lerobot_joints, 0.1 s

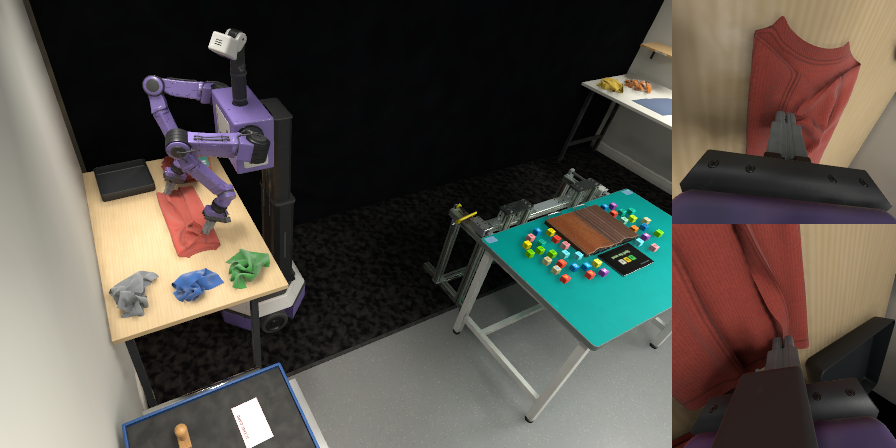R joints 103 25 22 127 -145 -63 66, 387 -187 828, 50 0 -87, 87 0 50, 4. L joints 105 -11 14 137 -3 75 -113, 293 166 830, 50 0 -87, 87 0 50, 2. Torso joints 841. Base. Camera 563 1729 2219, -39 -65 -65, -89 46 8
{"right_j1.pos": 102.9, "right_j2.pos": 25.3, "right_j3.pos": 22.2, "right_j4.pos": 126.9, "right_j5.pos": -145.2, "right_j6.pos": -63.1, "right_j7.pos": 66.3, "right_grip.pos": 4, "left_j1.pos": 104.9, "left_j2.pos": -10.5, "left_j3.pos": 14.3, "left_j4.pos": 137.1, "left_j5.pos": -2.7, "left_j6.pos": 75.2, "left_j7.pos": -113.2, "left_grip.pos": 2, "t1.pos": 840.7, "forward.pos": 0.0, "left.pos": 0.0, "turn_left.pos": 0.0}

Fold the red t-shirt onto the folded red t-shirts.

{"right_j1.pos": 102.9, "right_j2.pos": 25.3, "right_j3.pos": 22.2, "right_j4.pos": 126.9, "right_j5.pos": -145.3, "right_j6.pos": -63.1, "right_j7.pos": 66.3, "right_grip.pos": 3, "left_j1.pos": 104.6, "left_j2.pos": -10.7, "left_j3.pos": 14.3, "left_j4.pos": 137.3, "left_j5.pos": -3.0, "left_j6.pos": 75.9, "left_j7.pos": -113.2, "left_grip.pos": 0, "t1.pos": 840.7, "forward.pos": 0.2, "left.pos": 0.0, "turn_left.pos": 0.0}
